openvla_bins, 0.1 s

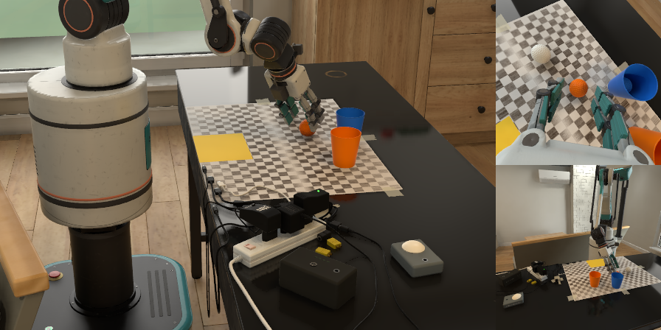R 131 -116 1875, 32 62 72, 78 26 -57, 63. Camera 1445, 0 -91 -41

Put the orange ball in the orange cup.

130 132 133 128 128 128 133
